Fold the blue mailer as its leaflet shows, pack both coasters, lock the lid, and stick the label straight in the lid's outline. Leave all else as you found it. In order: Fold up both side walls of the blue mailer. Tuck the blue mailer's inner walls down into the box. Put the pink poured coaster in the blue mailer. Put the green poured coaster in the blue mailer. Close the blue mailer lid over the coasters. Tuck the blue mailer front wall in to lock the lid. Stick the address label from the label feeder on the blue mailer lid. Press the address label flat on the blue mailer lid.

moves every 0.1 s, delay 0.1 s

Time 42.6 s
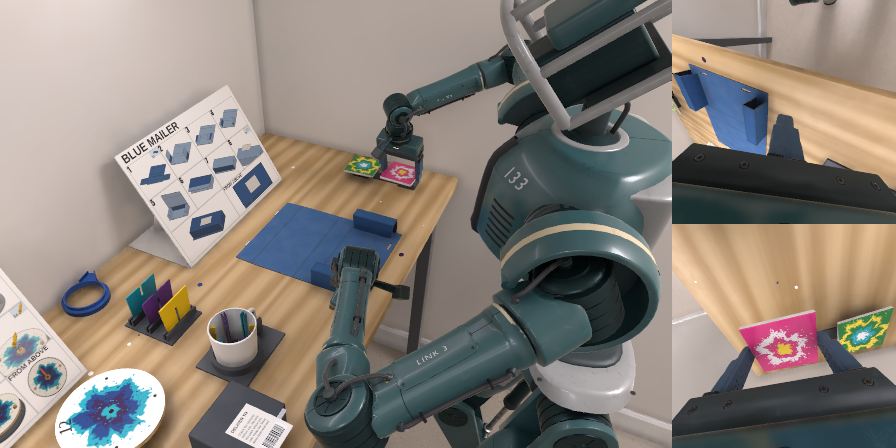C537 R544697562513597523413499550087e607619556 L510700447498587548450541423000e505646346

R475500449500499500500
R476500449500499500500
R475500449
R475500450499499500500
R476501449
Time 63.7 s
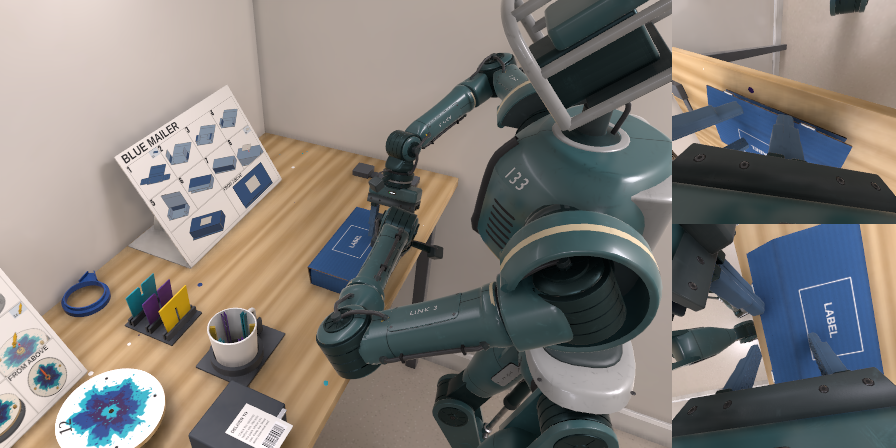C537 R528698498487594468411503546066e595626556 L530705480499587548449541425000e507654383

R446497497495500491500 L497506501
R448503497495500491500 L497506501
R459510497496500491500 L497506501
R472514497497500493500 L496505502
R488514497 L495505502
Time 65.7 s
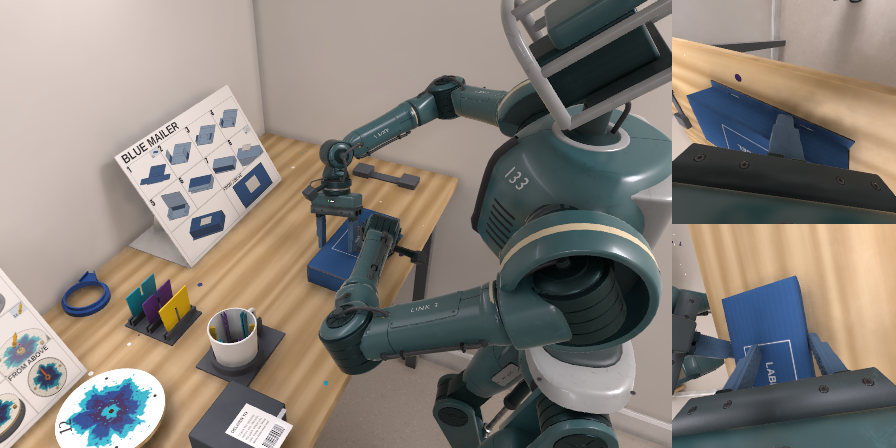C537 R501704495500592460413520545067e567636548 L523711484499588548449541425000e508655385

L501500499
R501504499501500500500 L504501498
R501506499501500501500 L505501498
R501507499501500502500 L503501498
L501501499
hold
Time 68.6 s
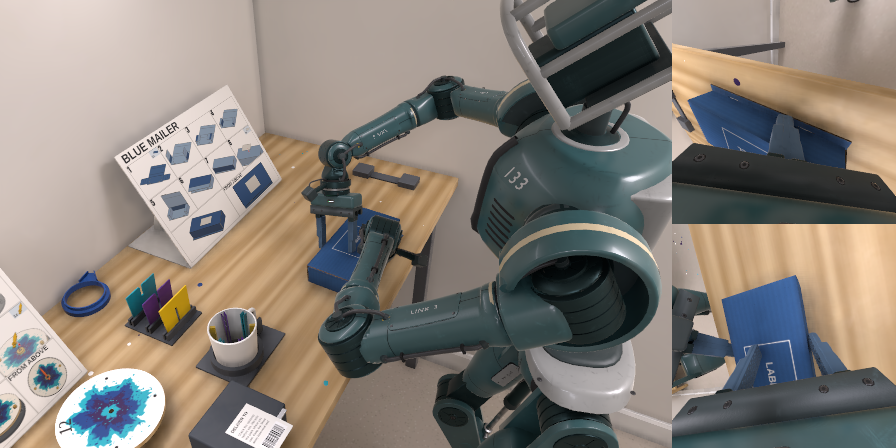C537 R501704495501592461413521545067e567636548 L524712483500588548446541426000e508655384

R501507499501500503500
R501507499501500503500
hold
hold
R499501501 L502498499
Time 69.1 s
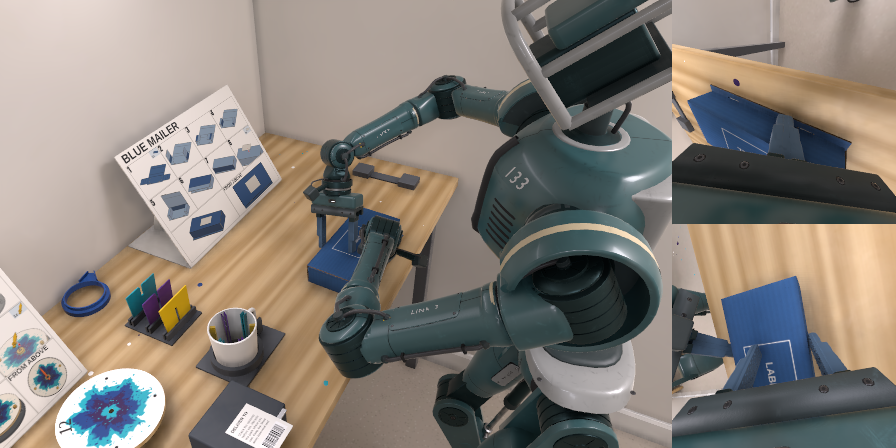C537 R501703495499592461412518545067e568636548 L524712483500588548446541426000e508655384

R497494502 L505494496
R499481505502500503500 L505485491
R503472508503499505460 L503477485500499500530
R506479510503493507460 L496473480502492499500e491491478
R507492510502486507460 L488473475504485498500e493494470
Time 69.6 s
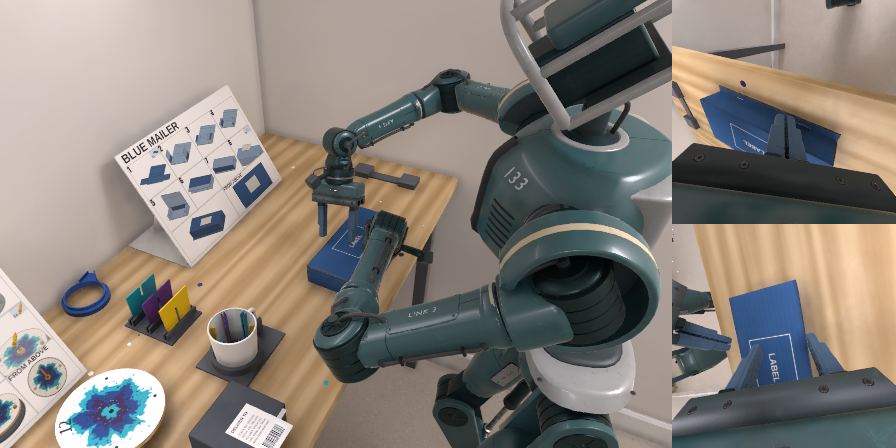C537 R502696497496593464411513544058e570633550 L526705478499587549448541425007e506654381

R509500511502482507460 L481473468506482498500e495496461
R510500512503481508460 L479472462506481498500
R511500513503481508465 L479478455505481498500
R511499513503482508500 L480486450505481498500
R510500513503482507500 L480494447506481498500e513498440
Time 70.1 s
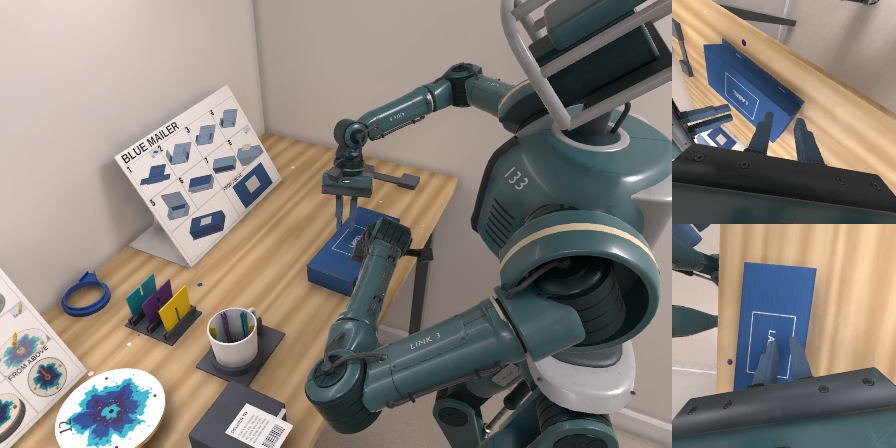C537 R507695503494594466401498513013e576630553 L516691459485582555476550417030e504651360

R510500513502481507500 L480498447506481498500e518497440
R510500513502481508500 L481499447505481497500
R511499514503482508500 L481499446505481497500
R511499513503482508500 L481499445505481498500
R510499513503482508500 L481500445505481498500e534482448
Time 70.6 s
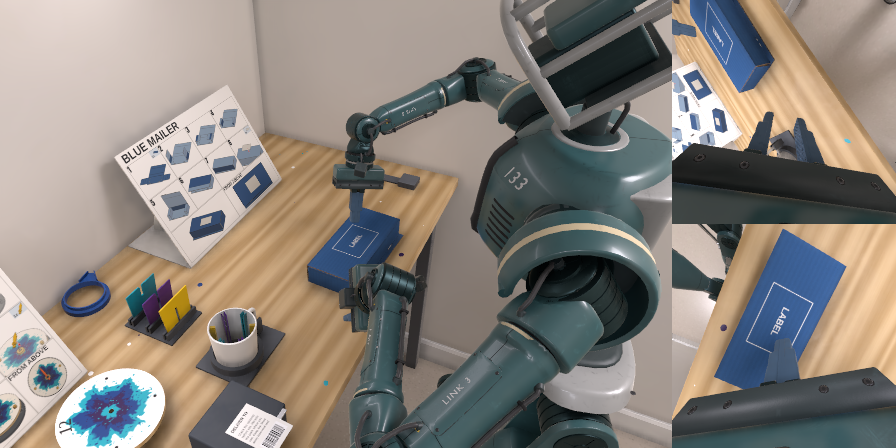C537 R512695510492595469403485480000e584628555 L506690430469578555507559420030e515650329

R510500513502482507500 L481500445505481498500e535476452
R510500514502481507500 L481499445506481498500e538473456
R511500513503481508500 L481499445506481498500e539470460
R511499513503482508500 L481499445505481498500e538468466
R511500513503482508500 L481499444505481498500e536465473
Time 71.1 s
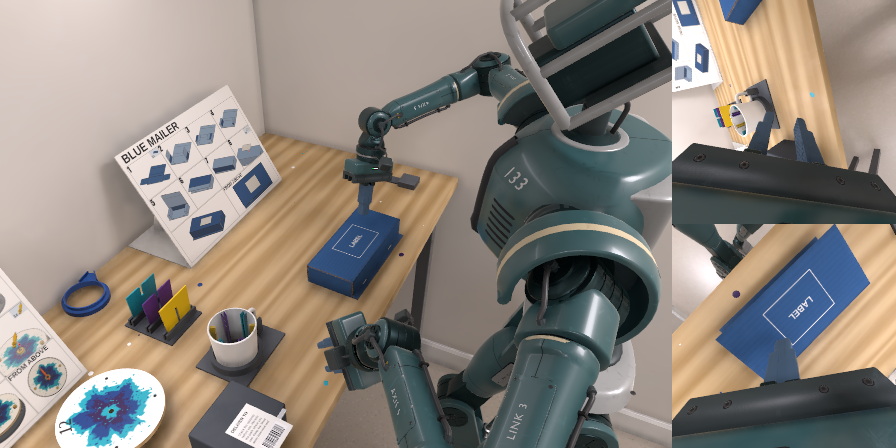C537 R518694517488595470419473448000e593625556 L496689402454574550535566434030e534637304

R510500513503482507500 L481499444505481498500
R510500513503481507500 L482500444505481498500
R510499512502481508500 L482499446506481498500
R508499510502482508500 L485499455506481498500
R506500508502483507500 L489500467505482498500
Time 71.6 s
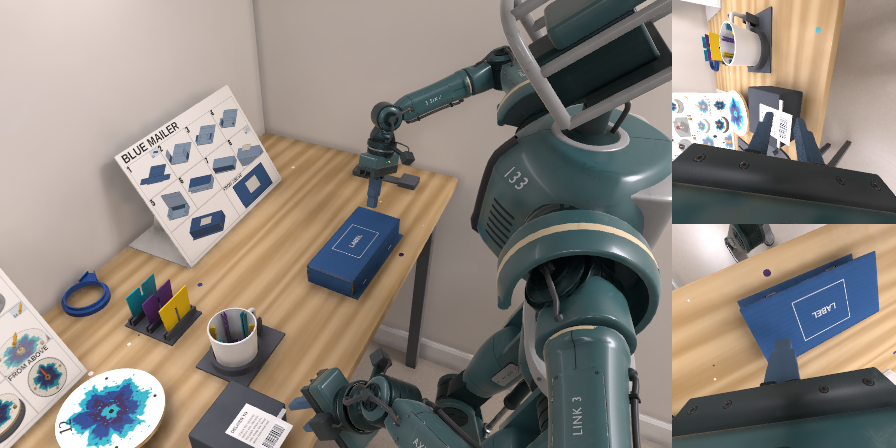C537 R523694524485594470445467424000e601622557 L487688373442571539557570456030e552619293

R503500504502489504500 L494501482503489499500
R501500502501496502500
L500500499500499500500
hold
hold
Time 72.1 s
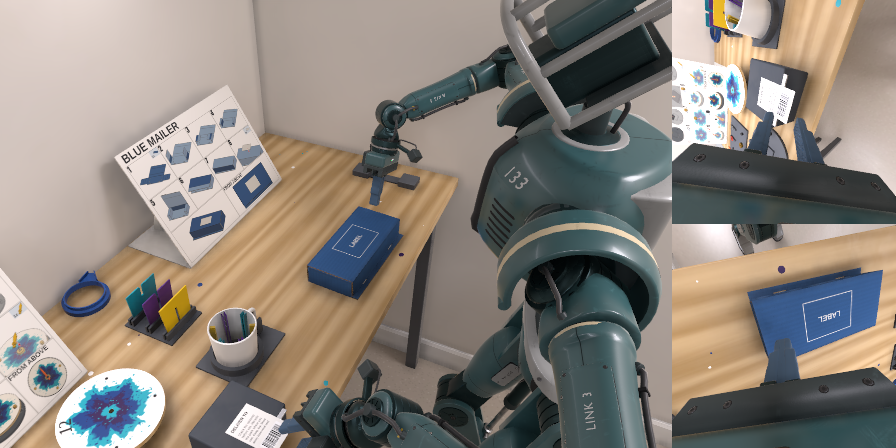C537 R524694525484594470457466416000e604621557 L485688366438571533563571467030e555615292

L498505504500500500494
L495510507
L491515508
L488516508
L488514507
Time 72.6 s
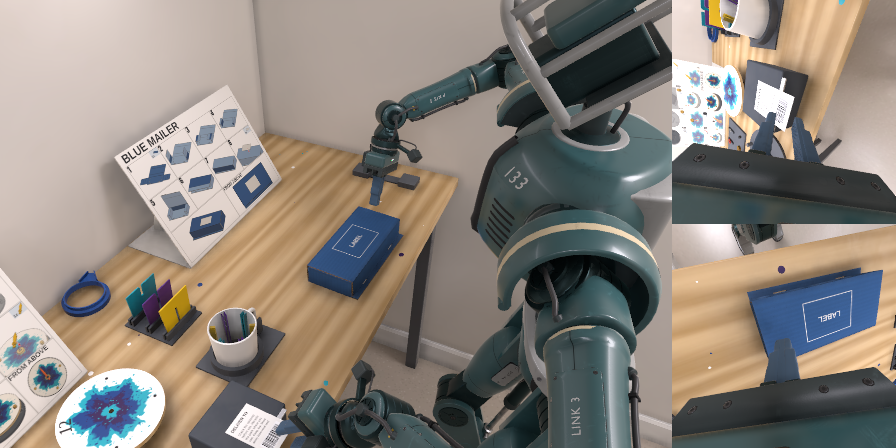C537 R524694525484594470457466417000e604621557 L482693369438571533563571468024e552619293

L491510505500500500493
L495503502
L497497501500500500493
L498494501
L497493501500500501496
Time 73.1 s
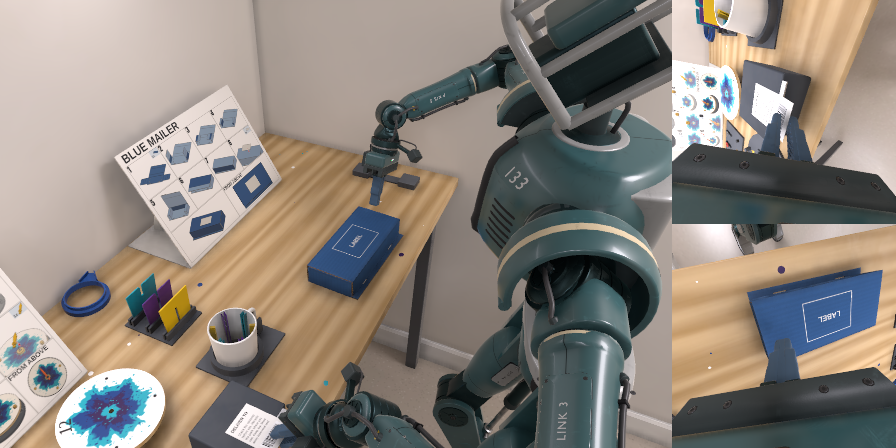C537 R524694525484594470457466417000e604621557 L479695371438571533563571468011e548624295

hold
L497499501500500500497
hold
hold
hold
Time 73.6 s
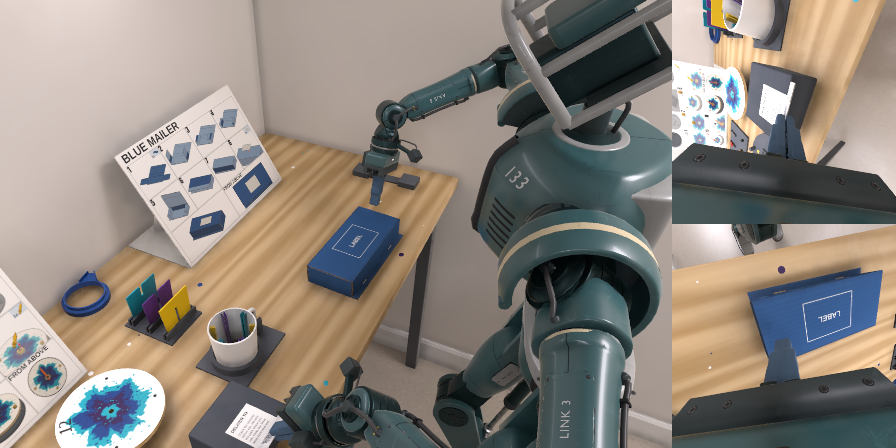C537 R524694525484594470457465417000e604621557 L478693371437570534562571468000e548623295

L499499501499499499500
L496493502
L493484504
L492478505
L490474506
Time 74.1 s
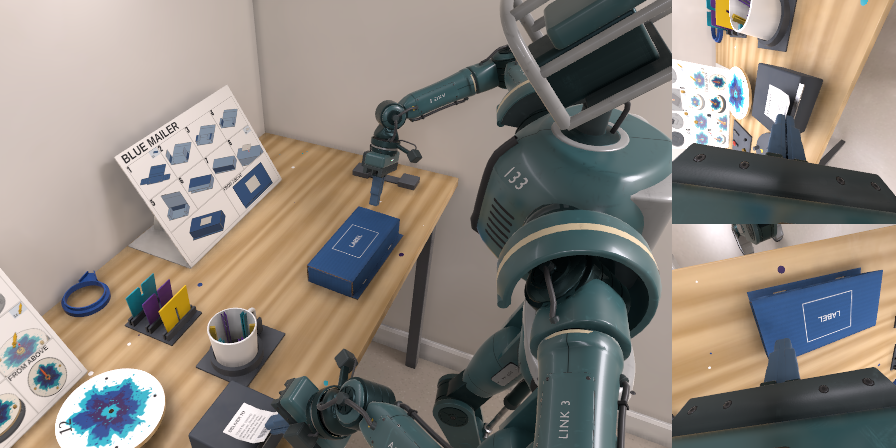C537 R524694525484594470457466417000e604621557 L476689372437571533563571468000e548623295

L490473507500502500500
L497475514500508500500
L505481524500514500500
L512491538500518500500
L515499550501519500500e476515512
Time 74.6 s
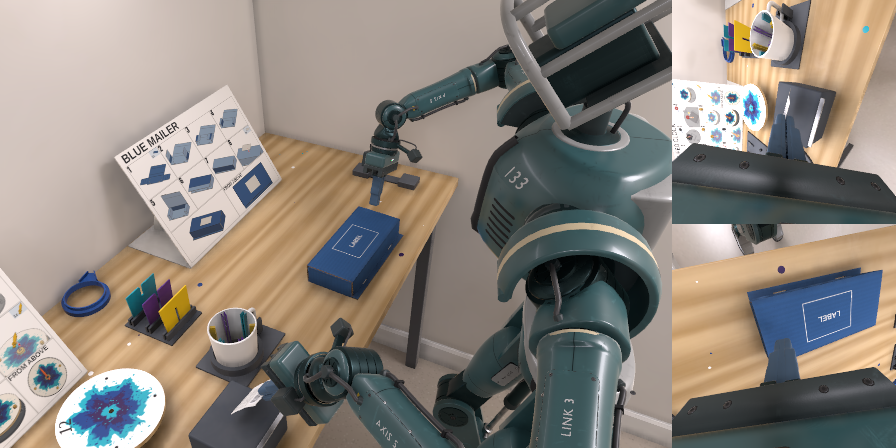C537 R524694525484594470457466417000e604621557 L475677380442571541558571459000e546623295

L516504555501518500500e470521518
L516504556500518500500e468524521
L517505555500518500500e468524525
L516504555500518500500e467521529
L516504555500518500500
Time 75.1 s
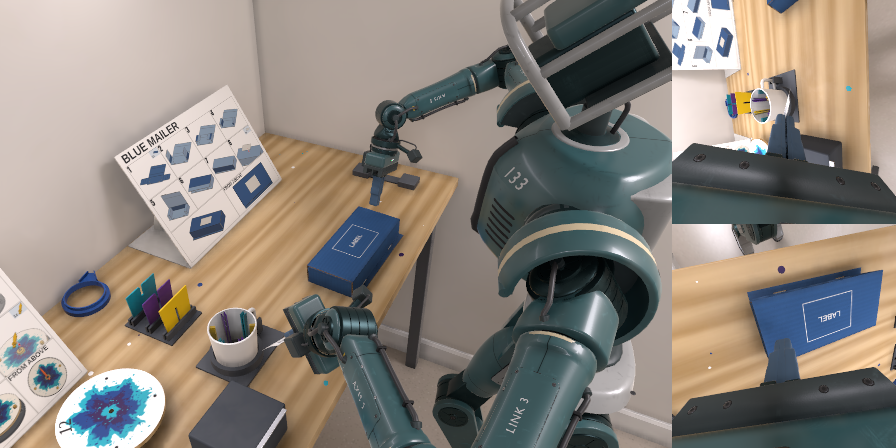C537 R524694525484594470457466417000e604621557 L484679409459571558541571443000e531633305

L517504555500519500500
L518504554500519500500
L517503554500518500500
L517504554500518500500e472509544
L517504554501518500500e475507545
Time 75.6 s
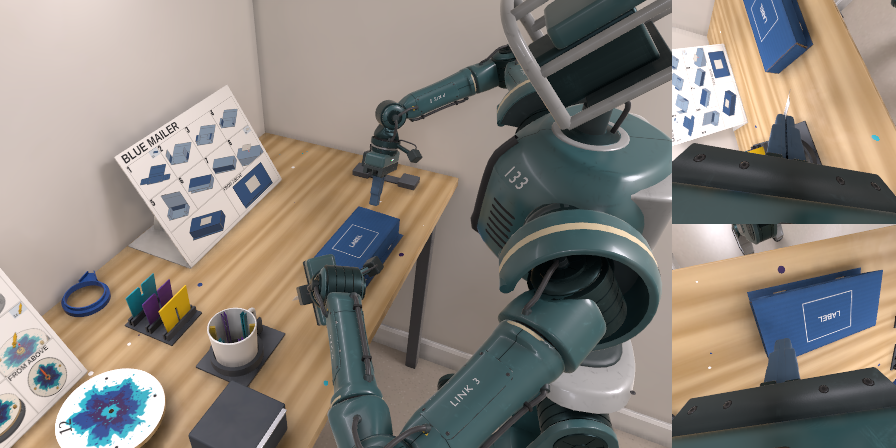C537 R524694525484594470457466417000e604621557 L492681437480571568520570432000e515643324

L517503553501518500500e478505547
L518503553500518500500e481504549
L517504553500518501500e484502551
L517504553500518500500
L517504552500518500500
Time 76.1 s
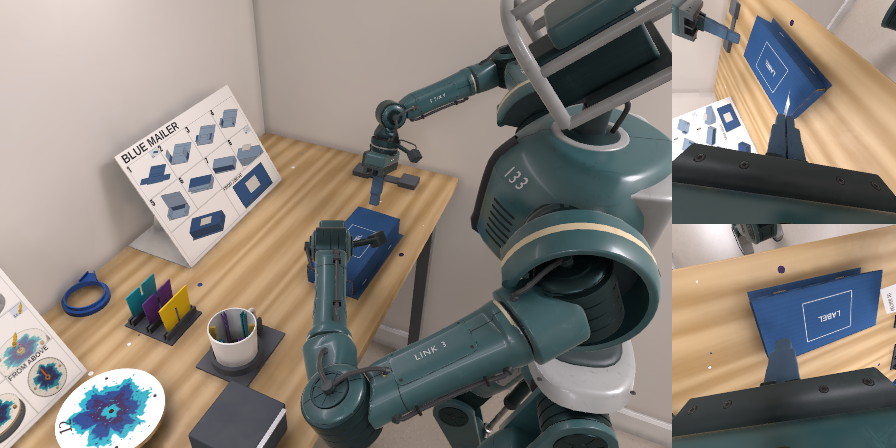C537 R524694525484594470457466417000e604621557 L501683466503571571497571429000e504645349

L517504552500518500500
L517504551501518500500
L517503550501518500500
L514503541500518501500
L511501529500517501500
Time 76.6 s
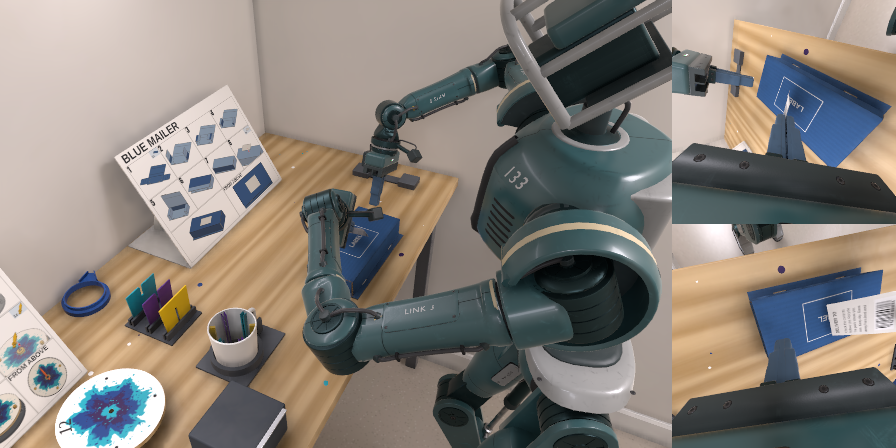C537 R524694525484594470457466417000e604621557 L510685492526571566474571434000e503647379

L505500515501511500500
hold
hold
L500500499
R500500499 L500501500
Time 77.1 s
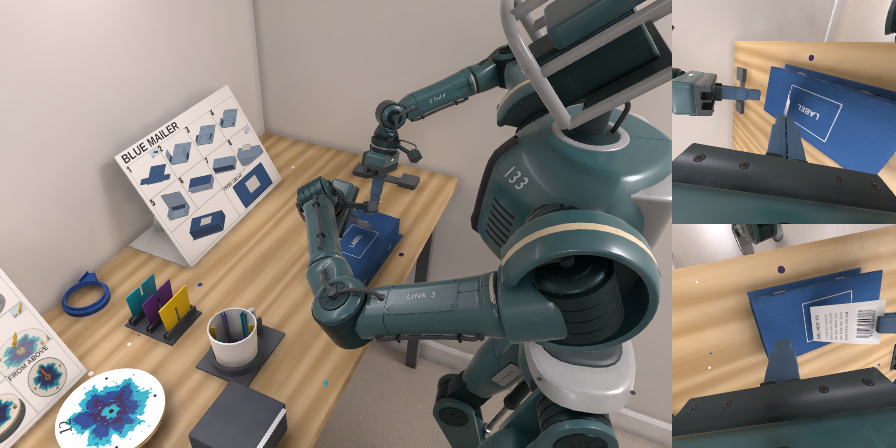C537 R524694525484594470457466417000e604621557 L512685498535570562466571439000e506647390

R500501496500502500500 L500505499
R499502492500503500500 L500509498500499500500e499501498
R497503489 L500510498
R494502487 L499507499
R492502486 L498508497
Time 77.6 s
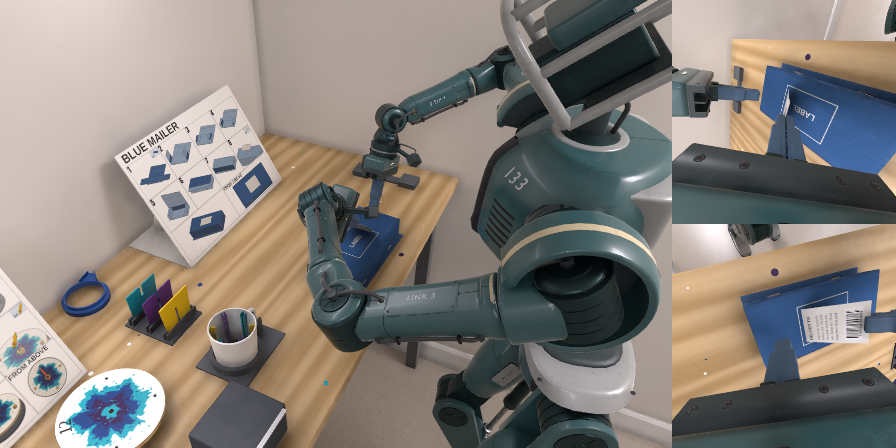C537 R523695522483594470455466418000e603622557 L512689497534570562466571438000e506648390

R491503484 L497509495
R491503483 L496512493
R491504483 L495513493
R492506484e485504499 L496514493
R492508485 L497514494
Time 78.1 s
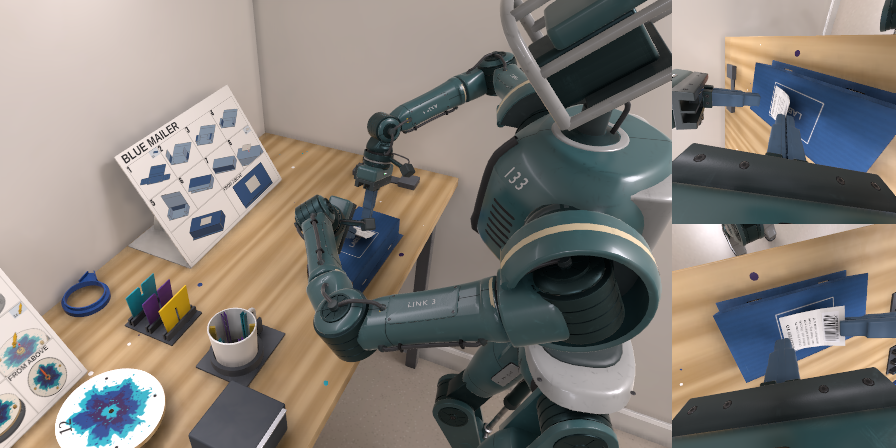C537 R519697513483594470455466418000e596625557 L510694494534570562466571438000e506650387

R493509488 L498514495
R495511490 L498512497
R497511494 L499508498
R498511496 L500503499499500500514
R499508499 L500501499499500501513
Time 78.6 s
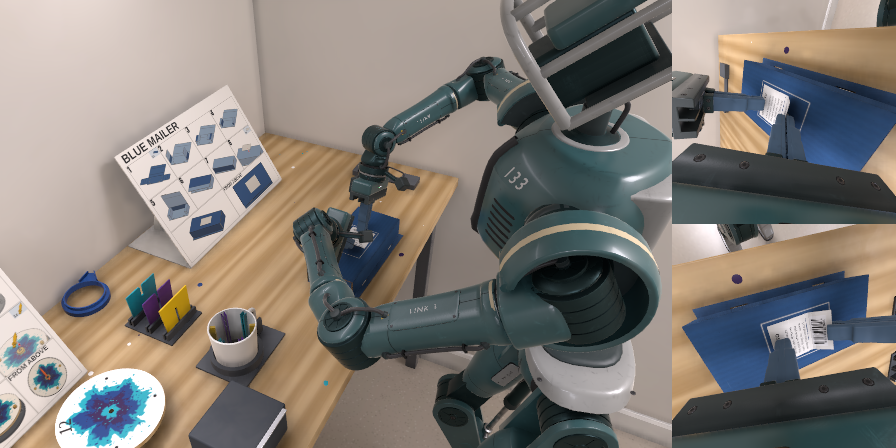C537 R516702508483594470455466418000e590628556 L509700493534570563466571439002e508653386

hold
R500504500
hold
L499500501
L499500500
L497499496
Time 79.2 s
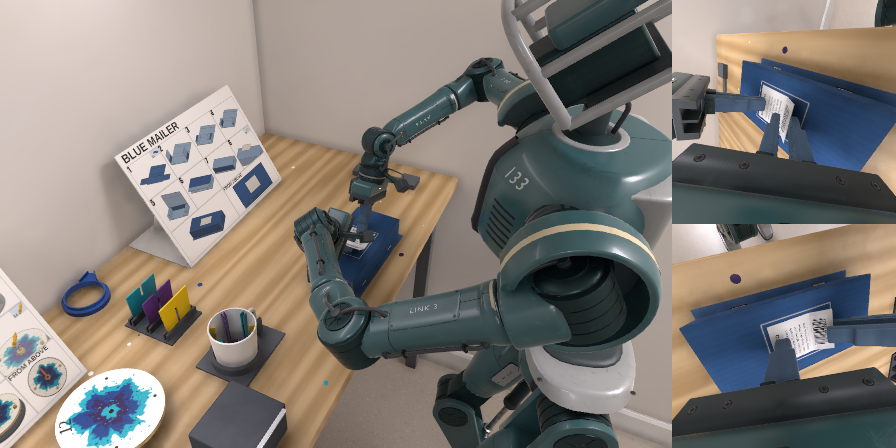C537 R516702508483594470455466418000e590628556 L509700493534571562466571438014e508653386

R500504500500500499500 L493498489
R500500500505500496500 L488493480
R500496499510500494500 L484487473500500499537
R496496493513500493500 L481480467e490489469
R492499487513500493500 L481477464e490487467
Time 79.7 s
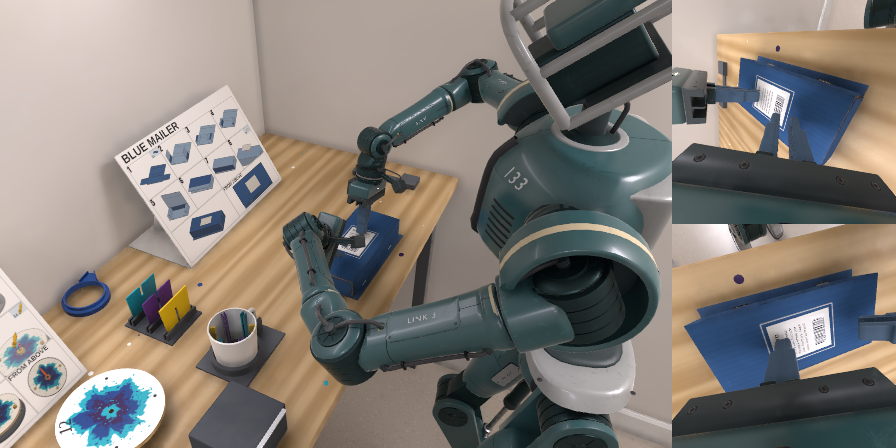C537 R516701508489597479453476415000e586629555 L504696483534571562466571438018e505652379

R494506489509500495500 L482477466e493488469
R498509496 L484481472e496491475
R500502500 L491488484
R499496499
R494495490
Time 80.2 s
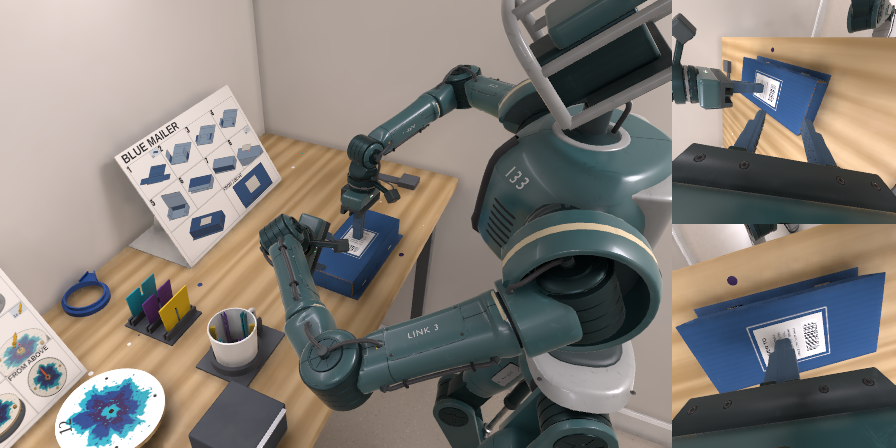C537 R514702504494599490452488413000e576631552 L497687470534571562466571438051e502647365

R490498481
R492505484
R497508494
R500502500
R499496499
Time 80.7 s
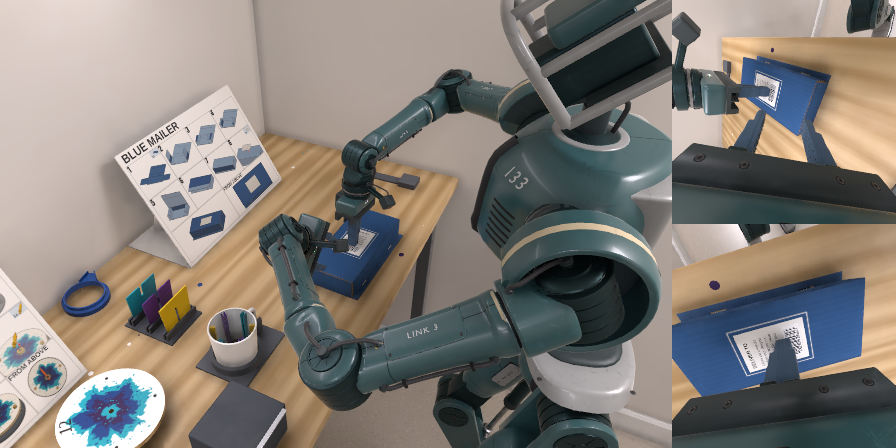C537 R510702499494599489452488413000e571633550 L497687470534571562466571438051e502647365

R494495490
R489498481
R492505484
R497509494
R500508500 L500500500
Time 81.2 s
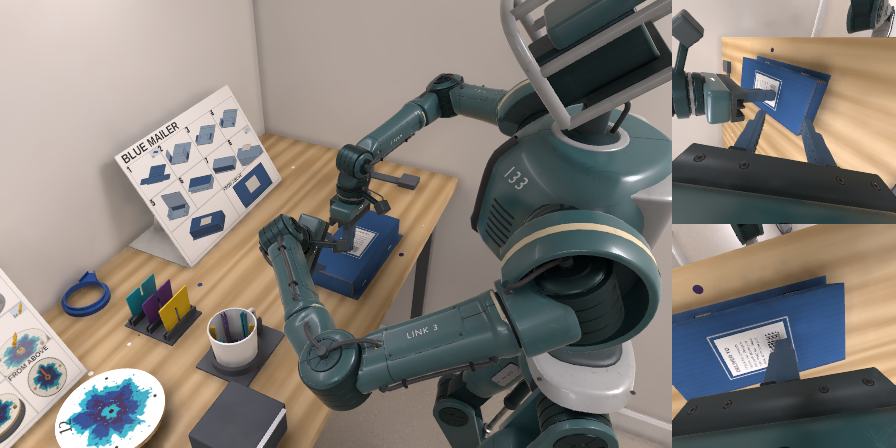C537 R507702493494599490452488413000e566635548 L497687470534571562466571438051e502647365

hold
hold
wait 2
R500499500
R500491501500500500540
R502481503500500500540
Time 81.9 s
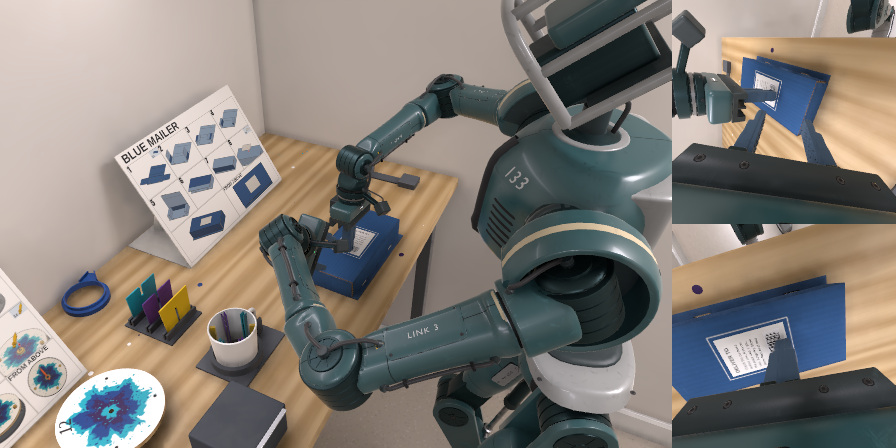C537 R507702493494599490452488413000e566635548 L497687470534571562466571438051e502647365

R505474508500500500540
R509474518500500500540
R514477527500500500532
R518480532
R518482532
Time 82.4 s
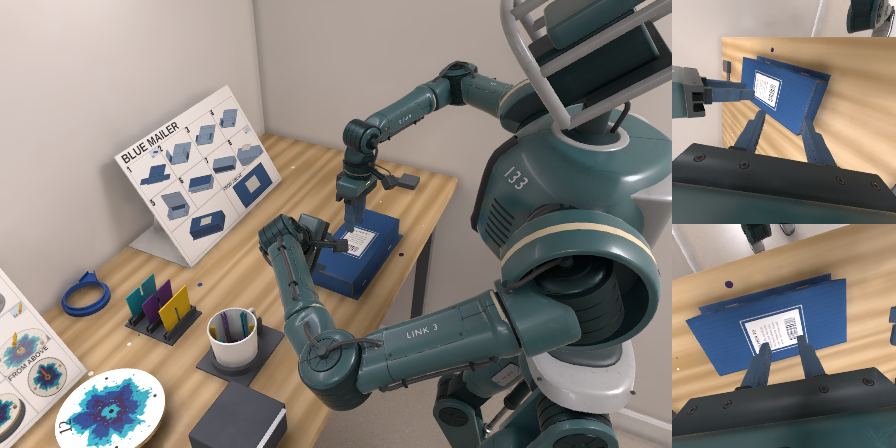C537 R512690502494599490452488413041e573629552 L496687470534571562466571438051e502647365

R515486528
R510489520
R505494510
R502498504500500500500
hold
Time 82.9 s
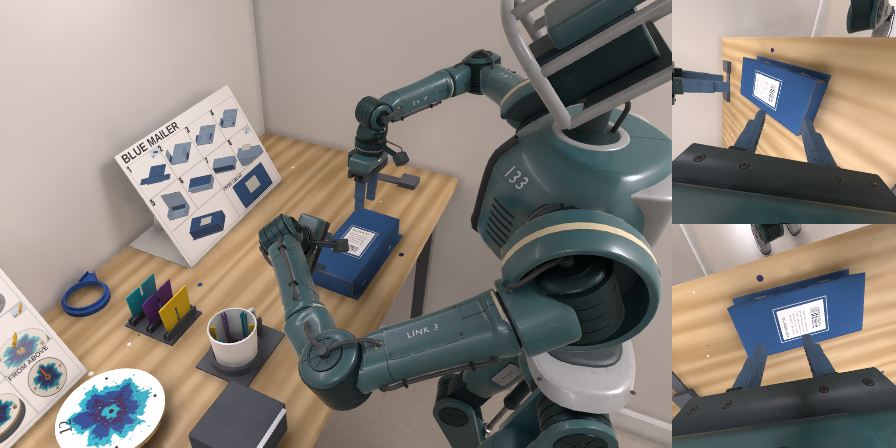C537 R518684512494599489452488413050e586624556 L497687470534571562466571438051e502647365

R500501500
hold
hold
hold
hold
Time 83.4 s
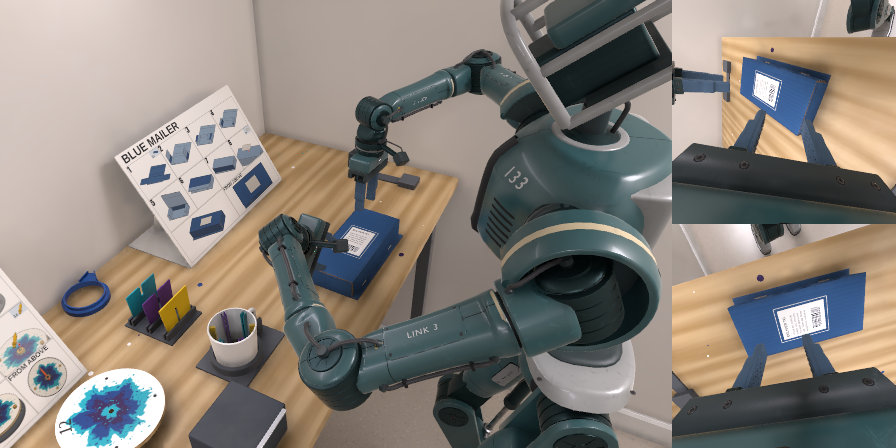C537 R518684512494599489452488413050e586624556 L497687470534571562466571438051e502647365

hold
hold
hold
hold
hold
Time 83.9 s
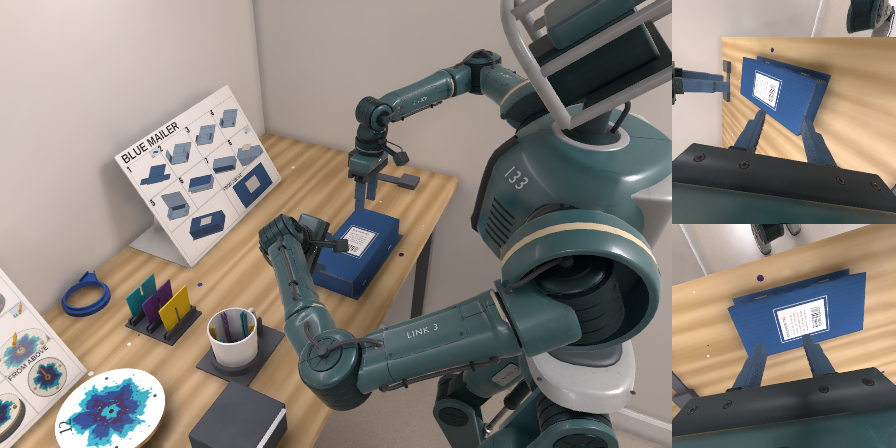C537 R518684512494599489452488413050e586624556 L497687470534571562466571438051e502647365

done
